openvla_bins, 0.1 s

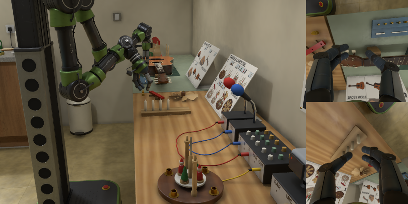R -44 -74 1584, 18 86 48, -78 -18 60, 21, tips 0 -19 145, 12 19 146, -12 19 146. L -42 -267 2102, 2 95 31, 11 -31 94, 40, tips 0 29 146, 12 -28 147, -12 -28 147. Base. Camera 576, -2 -95 -31

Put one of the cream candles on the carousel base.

128 135 131 128 128 128 43 128 128 128 128 128 128 128 128 128 128 128 128 128 128 128 81 128 128 128 128 128 128 128 128 128 128 128 128
